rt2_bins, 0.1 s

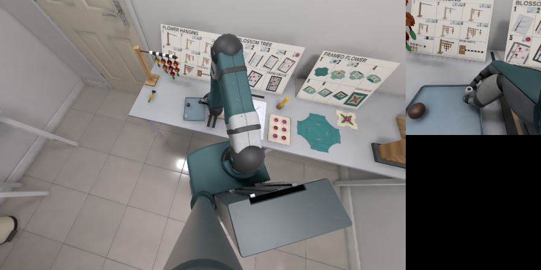R 564 28 23, 42 45 -79, 79 -62 7, 14, tips 16 26 124, 15 67 125, 6 43 74. Base. Camera -5 161 836, 35 -8 -93, -22 -97 0

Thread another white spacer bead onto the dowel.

0 128 128 128 128 128 128 217 128 128 128 128 128 128 128 128 128 128 128 128
